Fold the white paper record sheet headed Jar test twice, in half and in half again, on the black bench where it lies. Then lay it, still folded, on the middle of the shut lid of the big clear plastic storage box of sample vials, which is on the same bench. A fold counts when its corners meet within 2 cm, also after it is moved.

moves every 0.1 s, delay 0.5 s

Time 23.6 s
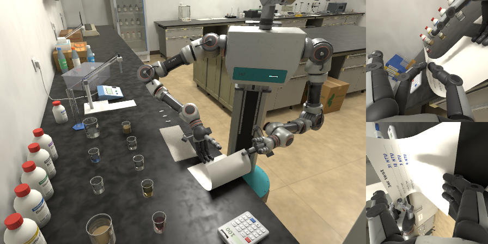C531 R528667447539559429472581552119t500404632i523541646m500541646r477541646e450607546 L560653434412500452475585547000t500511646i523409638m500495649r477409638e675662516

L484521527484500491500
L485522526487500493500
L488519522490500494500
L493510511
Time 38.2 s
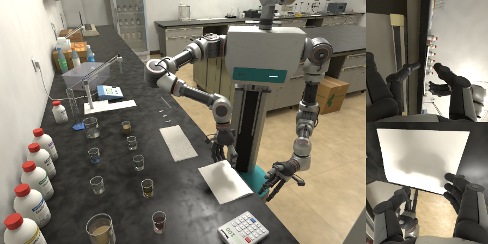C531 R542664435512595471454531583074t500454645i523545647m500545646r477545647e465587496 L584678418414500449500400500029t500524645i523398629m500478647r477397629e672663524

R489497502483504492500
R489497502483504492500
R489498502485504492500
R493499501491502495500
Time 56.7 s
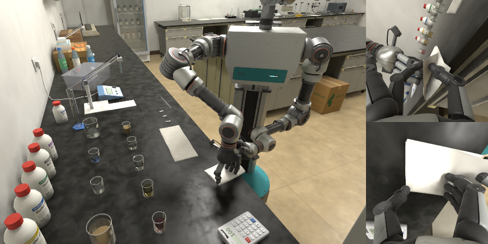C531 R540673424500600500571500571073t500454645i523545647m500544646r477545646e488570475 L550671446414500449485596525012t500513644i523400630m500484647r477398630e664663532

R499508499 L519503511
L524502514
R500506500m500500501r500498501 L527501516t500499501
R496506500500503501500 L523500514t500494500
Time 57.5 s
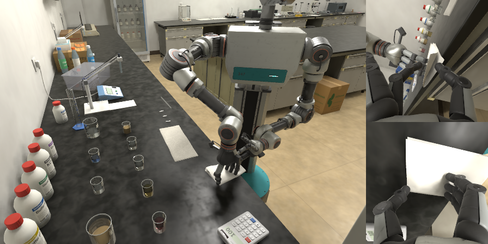C531 R540674424501600500571499571073t500454645i523546646m500544646r477546646e488571475 L560671452414500449485596525026t500527646i523397629m500483647r477397629e672662536

R488506501500508502500i500497500r500495500
Rt500503500i500498500r500498500
Rt500508500i500496500m500496500r500496500
Rt500513499i500494500m500494500r500494500
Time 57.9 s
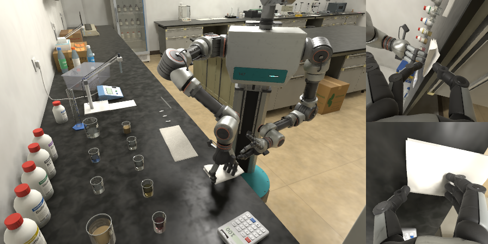C531 R535674424501600500581499559074t500454645i523546647m500546647r477547647e485571477 L565671455414500449485596525020t500520645i523397629m500483647r477397629e678661540

Rt500511499
Rt500509499i500493500m500493500r500493500
R499498500m500493500r500492500
R499483500t500503500
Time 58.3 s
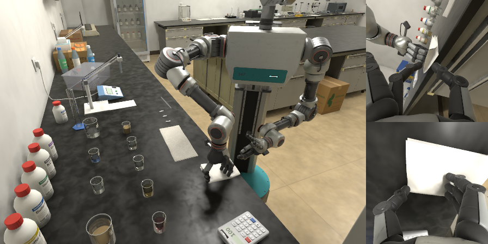C531 R531674424502600500586498551073t500454645i523546647m500545647r477547647e482571479 L565671455414500449485596525019t500519645i523397629m500483647r477397629e678661540

R507475501i500496500m500496500r500495500
R525482506t500495501i500499500m500501500r500498500
R530498507500499501500t500489501i500506500m500507500r500505500e516496490
R517512504t500489501i500507500r500506500
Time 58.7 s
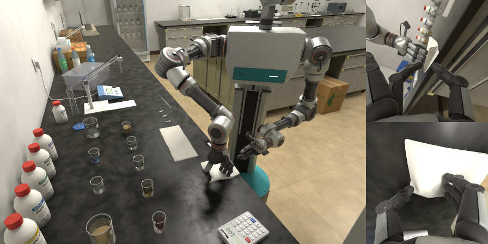C531 R531674425501600500586499551061t500463644i523541646m500542647r477545646e482571479 L565671455414500449485596525019t500519645i523397629m500483647r477397629e678661540

R504511501t500492500
hold
R499500500
hold
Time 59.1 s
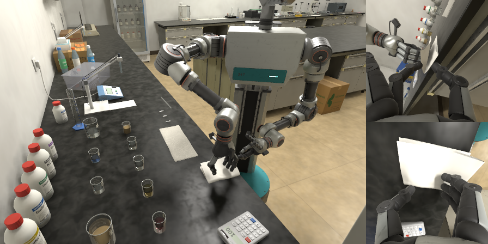C531 R539667426500600500586500551059t500462645i523539647m500539647r477539647e485566477 L565671455414500449485596525019t500519645i523397629m500483647r477397629e678661540

hold
R500505499
R500510500 L500500500
R501513500
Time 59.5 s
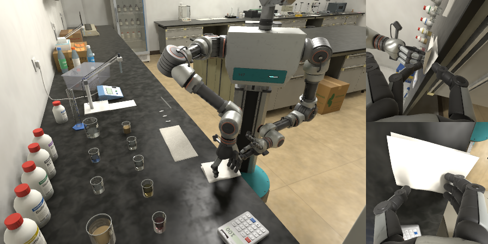C531 R540670426500600500586500551072t500455645i523544647m500544647r477544647e486567476 L565671455414500449485596525019t500519645i523397629m500483647r477397629e678661540

R501513500
R500509500
R499506501500500500500
Rm500501500
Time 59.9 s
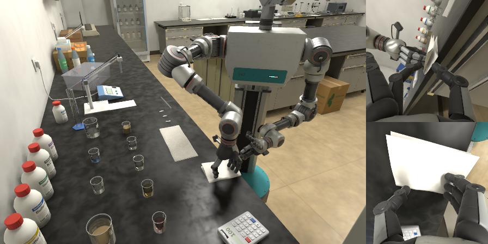C531 R540671426500600500586500551072t500454645i523544647m500544647r477544647e486568476 L565671455414500449485596525019t500519645i523397629m500483647r477397629e678661540

R500503500
R500487500t500499500r500501501
R500470501
R500475500e498482502
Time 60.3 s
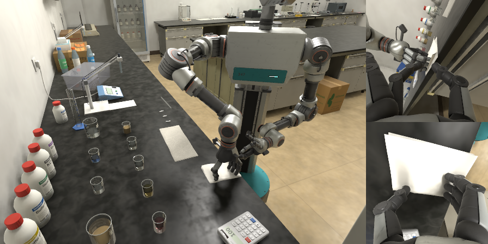C531 R540674426501600500586500551072t500454645i523544646m500544646r477544646e487571476 L565671455414500449485596525019t500519645i523397629m500483647r477397629e678661540

hold
R500499500r500499500
hold
hold
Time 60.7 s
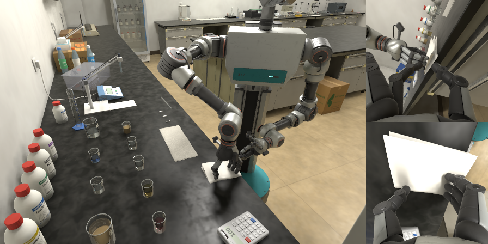C531 R540670426500600500586500551073t500454645i523544646m500544646r477545647e486569476 L565671455414500449485596525019t500519645i523397629m500483647r477397629e678661540

R501500500500498500500
R505500496499485500500
R510499491498472501500
R512499490497467501500e512498493
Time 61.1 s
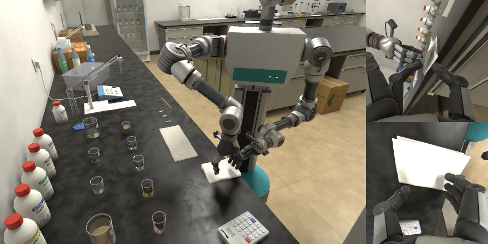C531 R540666426500600500586500551073t500453645i523545646m500544646r477545647e485565477 L565671455414500449485596525019t500519645i523397629m500483647r477397629e678662540

R513499490497466501500
R512498490497466501500
R512498490497466501500
R511499490497466501500
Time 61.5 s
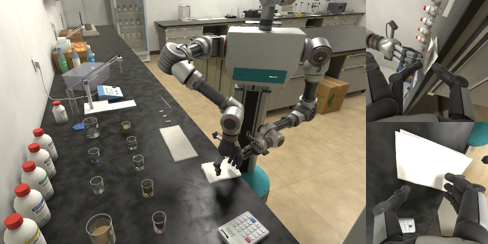C531 R542665425500600499577501564073t500453645i523545646m500544646r477545647e486565477 L565671455414500449485596525019t500519645i523397629m500483647r477397629e678662540

R512499490498466501500e510500495
R513499490498466501500e511498495
R511501491497468501500
R506512495498480500500
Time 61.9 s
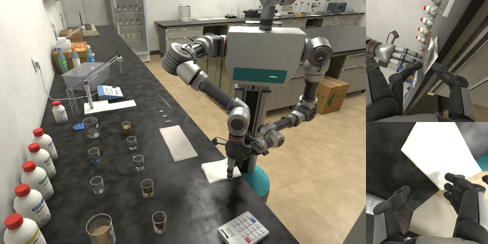C531 R547665420500600495534505594073t500453645i523545646m500544646r477545647e491565474 L565671455414500449485596525019t500519645i523397629m500483647r477397629e678661540

R502522499
R500522500
R500515500
R500510500
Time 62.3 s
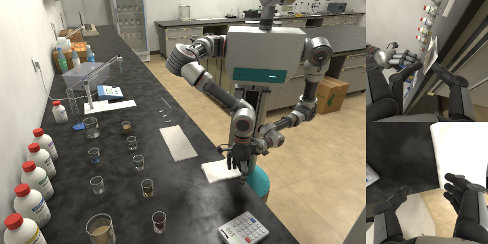C531 R552664416502600492483509598073t500453645i523545646m500544646r477545647e495565472 L565671455414500449485596525019t500519645i523397629m500483647r477397629e678661540

R500508500
hold
hold
Rm500500501
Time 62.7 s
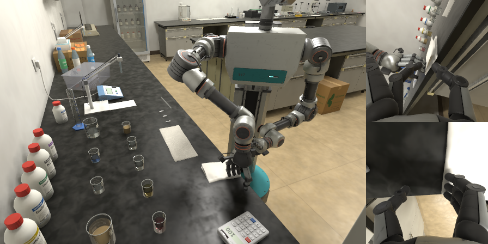C531 R553672415503600491472510595073t500453645i523545646m500545646r477545647e497571471 L565671455414500449485596525019t500519645i523397629m500483647r477397629e678661540

R500507500
hold
hold
R495506498
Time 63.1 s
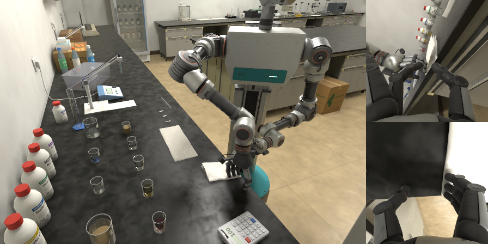C531 R553673415503600492471509595073t500453645i523544646m500544646r477545646e497572470 L565671455414500449485596525019t500519645i523397629m500483647r477397629e678661540

R491505496i500501501
R488505495498500500500
R488505495
R491505497m500501501
R495503499r500501501
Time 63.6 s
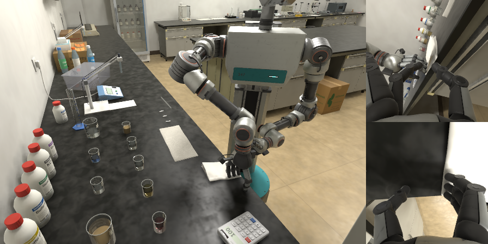C531 R553673415503600492471508595073t500453645i523544646m500544647r477544646e498572470 L565671455414500449485596525019t500519645i523397629m500483647r477397629e678661540

R498491499e496489502
R496478498m500501500
R482480495
R468491491m500499499r500499499
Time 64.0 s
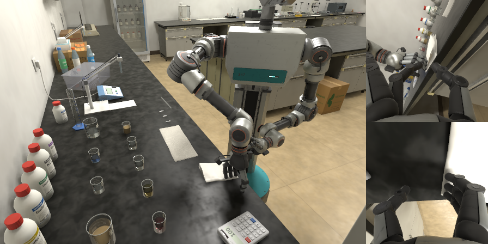C531 R549673413503600492471509595073t500453645i523545647m500544647r477544646e496572471 L565671455414500449485596525019t500519645i523397629m500483647r477397629e678661540

R461497488i500499499
R463500488
R478510493e495504503
R493520498
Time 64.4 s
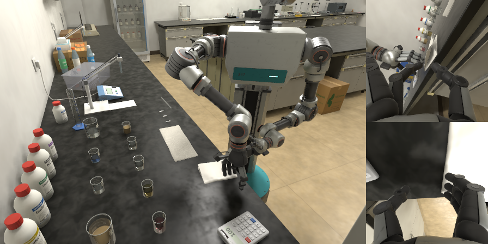C531 R546667412503600491471510595074t500453645i523545647m500545647r477545647e492567473 L565671455414500449485596525019t500519645i523397629m500483647r477397629e678661540

R501521500
R500517500
R499510500
Ri500500501r500500501
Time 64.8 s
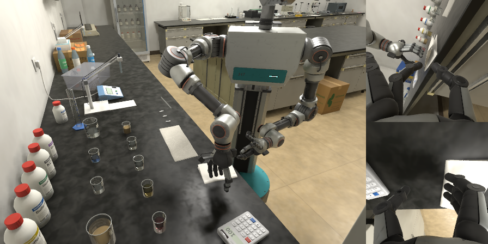C531 R531668408503600491471510595073t500453645i523544646m500544647r477544646e487569476 L565671455414500449485596525019t500519645i523397629m500483647r477397629e678661540

Ri500501501m500501501
Rr500501501
hold
Rr500501501
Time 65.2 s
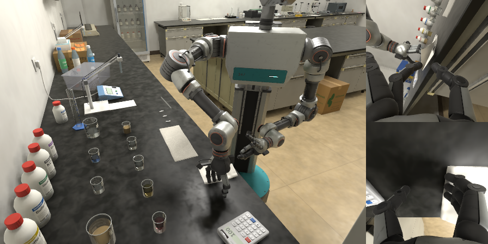C531 R531673408503600491471509595073t500453645i523544646m500544646r477544646e488572475 L565671455414500449485596525019t500519645i523397629m500483647r477397629e678661540

Rm500501501
Ri500502501m500502501
R499504500r500502501
R500493502499504500500
R501480505499509499500
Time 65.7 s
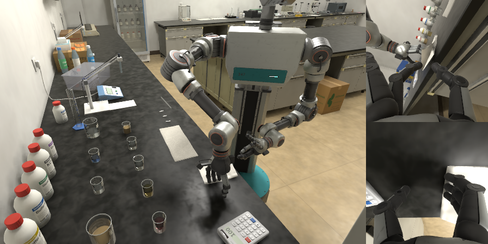C531 R531673408503600492471509595073t500453645i523544646m500544646r477544646e489572475 L565671455414500449485596525019t500519645i523397629m500483647r477397629e678661540

R502476511499518499500e490481506
R503482518501528499500i500499499m500499499r500499499e493481505
R504490520502532499500
R504494519502532499500
R504496520503533499500
R504497520503533499500
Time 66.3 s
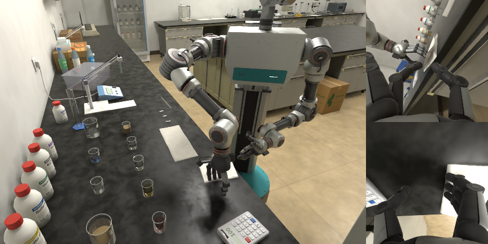C531 R532669409502600492478509597074t500453645i523546647m500546647r477546647e487570476 L565671455414500449485596525019t500519645i523397629m500483647r477397629e678661540

R504498520502532499500e496495503
R505499520502532498500e496495503
R504500520502533498500e496497503
R503500520503533499500
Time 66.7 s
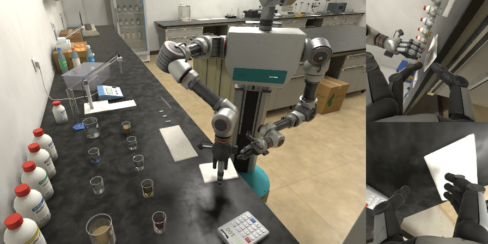C531 R533663418500600493529507595073t500453645i523544646m500544646r477545646e483563479 L565671455414500449485596525019t500519645i523397629m500483647r477397629e678662540

R503499520503533499500
R504499518502530499500
R503500511501518499500
R501500503501506500500
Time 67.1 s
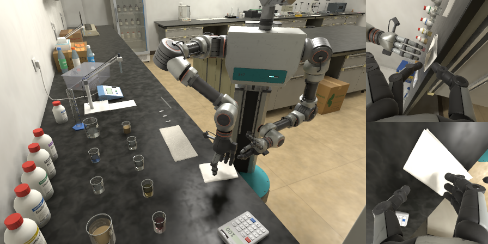C531 R535662426499600496567504574073t500453645i523545646m500544646r477545646e481562480 L565671455414500449485596525019t500519645i523397629m500483647r477397629e678661540

R500500500501501500500
hold
R500501500500500500500
R502504501499503503500
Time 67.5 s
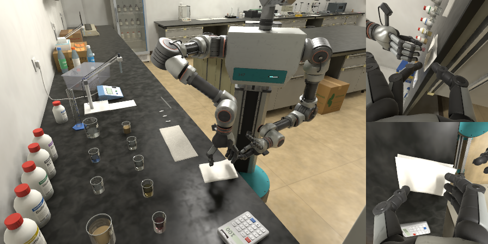C531 R537662435500600499594501534073t500453645i523545646m500544646r477545646e479561482 L565671455414500449485596525019t500519645i523397629m500483647r477397629e678662540

R504506502498505505500
R505507503498506506500
R505509503499506506500
R503513501499504504500
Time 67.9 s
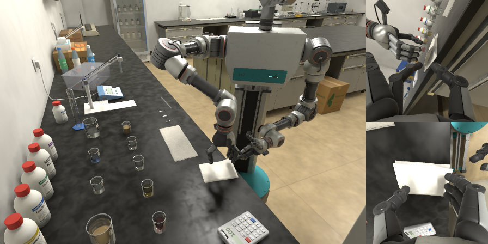C531 R537662436500600500596500529073t500453645i523545646m500544646r477545646e478561482 L565671455414500449485596525019t500519645i523397629m500483647r477397629e678662540

R501517500
R500518500500500500500
R500515500
R500511500e497515501
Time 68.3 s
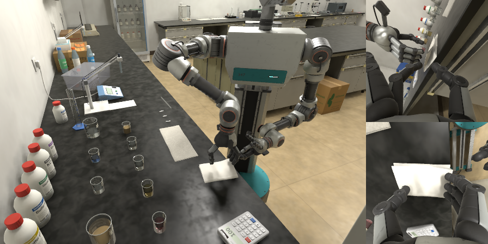C531 R538664436493600498597507522073t500453645i523545646m500544646r477545646e481562480 L565671455414500449485596525019t500519645i523397629m500483647r477397629e678662540

R500509500e496517502
R499508501
hold
Ri500502501m500502501r500502501
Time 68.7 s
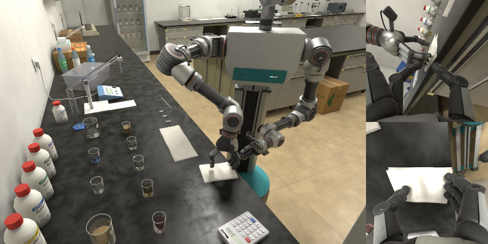C531 R539671437490599498598510518073t500453645i523545646m500544646r477545646e484567477 L565671455414500449485596525019t500519645i523397629m500483647r477397629e678662540

hold
Rr500503501
Ri500503501m500503501r500503501
hold
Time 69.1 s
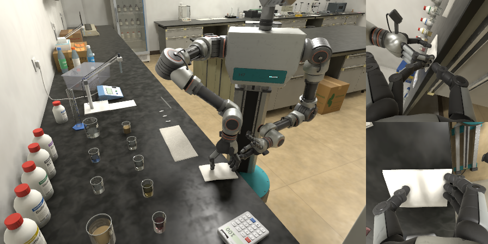C531 R540673437491600498598509519072t500453645i523543646m500543646r477543646e483571478 L565671455414500449485596525019t500519645i523397629m500483647r477397629e678662540

Ri500503501r500503501
R499505500i500503502m500503501r500504501
R499495500
R499485499501499502500m500503501
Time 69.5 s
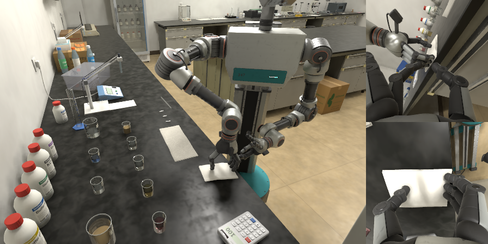C531 R539673437492600498598508519072t500453645i523543646m500543646r477543646e483571479 L565671455414500449485596525019t500519645i523397629m500483647r477397629e678662540

R496478493502497500500m500501500r500501500
R493479487504494499500i500498499m500499499r500498499
R490486480506491498500m500498499
R488494476507489497500
R487499475507488496500e508504494
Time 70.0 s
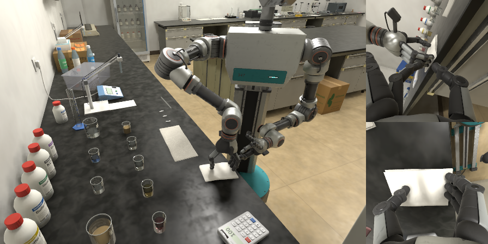C531 R539671437491600498598509519075t500453645i523546648m500546647r477546647e482571479 L565671455414500449485596525019t500519645i523397629m500483647r477397629e678662540

R488500477507489496500e510506493
R493500486504494498500e507503496
R498500496501498499500
R500499499
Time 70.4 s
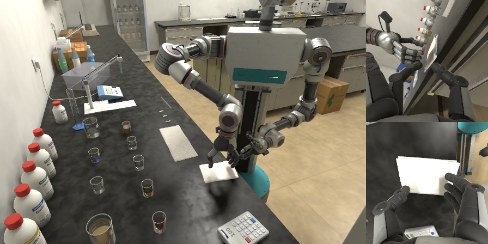C531 R536664430494600505595504530074t500453645i523545647m500545646r477545646e482566479 L565671455414500449485596525019t500519645i523397629m500483647r477397629e678662540

hold
hold
hold
R507502505497505502500
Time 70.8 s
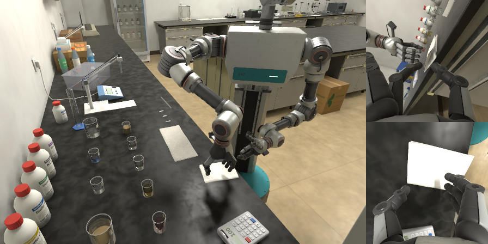C531 R532664423498599512591497542073t500453645i523544647m500545646r477545646e486568477 L565671455414500449485596525019t500519645i523397629m500483647r477397629e678661540

R514503509493511504500
R517503511492512505500
R517505511492512504500
R514511508494510503500
R510517506496507502500e508508495
